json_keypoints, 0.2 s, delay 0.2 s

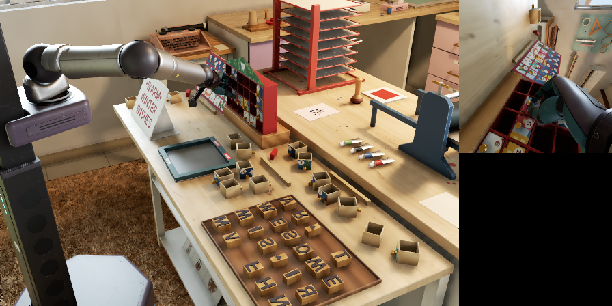R 676 -136 125, 76 -24 -60, 29 96 -2, 2, tips 16 34 123, 16 58 125, 6 43 73, -10 40 65, -21 39 59. Base. Camera -401 -1379 788, 57 67 -49, 75 -66 -3
{"arm": {"points": [584.1, -106.2, 196.5, 672.5, -145.9, 124.9, 678.8, -125.1, 124.4], "thumb": [15.6, 34.0, 123.3], "index": [16.1, 57.9, 124.5], "middle": [5.9, 43.5, 73.4], "ring": [-9.9, 40.5, 65.3], "little": [-20.8, 39.0, 58.8]}, "base": [0.0, 0.0, 0.000]}

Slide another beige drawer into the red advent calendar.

{"arm": {"points": [581.2, -104.9, 198.0, 668.7, -147.7, 126.5, 676.8, -120.8, 125.9], "thumb": [14.6, 30.1, 124.1], "index": [14.8, 63.4, 125.5], "middle": [6.5, 43.5, 74.4], "ring": [-9.9, 40.0, 66.2], "little": [-21.0, 39.0, 59.8]}, "base": [0.0, -0.1, 0.000]}
